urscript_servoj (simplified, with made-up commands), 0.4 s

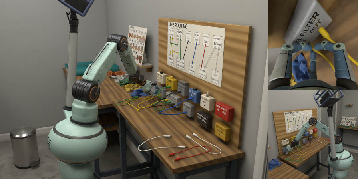R joints -39 40 99 -109 25 -53, 562 364 41, 70 13 -70, -68 -13 -72, 9, tips 0 -11 132, 12 5 133, -12 7 134. Torso joints 280. Base. Camera -288 -1510 714, 33 90 -29, 94 -35 -2
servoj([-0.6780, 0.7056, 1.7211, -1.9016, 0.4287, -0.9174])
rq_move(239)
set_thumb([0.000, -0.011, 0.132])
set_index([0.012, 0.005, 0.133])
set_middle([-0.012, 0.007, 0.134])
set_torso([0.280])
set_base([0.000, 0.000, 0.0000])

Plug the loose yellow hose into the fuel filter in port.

servoj([-0.6954, 0.7231, 1.7644, -2.1319, 0.5612, -0.6635])
rq_move(255)
set_thumb([0.000, -0.011, 0.133])
set_index([0.000, 0.004, 0.127])
set_middle([0.000, 0.003, 0.126])
